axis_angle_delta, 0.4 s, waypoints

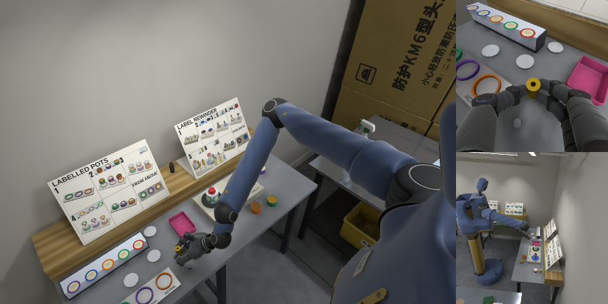R 747 -93 60, 69 14 -71, 20 -98 -1, 16, tips 0 -20 177, 15 19 178, -15 18 178. Base. Camera 279 354 1155, 35 -67 -66, -88 -47 0

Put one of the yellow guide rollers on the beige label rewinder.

position: -0.9 -4.0 7.7; rotation: -0.03 0.23 -0.97 4.4; gripper: 0.1; thumb: 0.0 0.5 -0.2; index: 0.0 -0.5 -0.2; middle: 0.0 -0.4 -0.1
base: 0.0 0.0 0.0
